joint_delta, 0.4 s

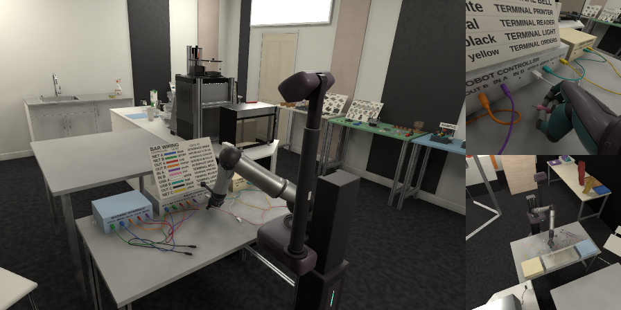R joints -45 60 -37 101 69 -6 31, 630 82 24, 41 24 -88, 51 -86 0, 0, tips 18 35 106, 19 56 107, 7 44 64, -10 41 57, -22 41 52. Torso joints 704. Base. Camera -609 924 901, 73 -59 -34, -62 -79 4

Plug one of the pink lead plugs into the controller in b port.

R494501491500507507497499t501505497i501495497m500501499r499502498l500501499 B500500500
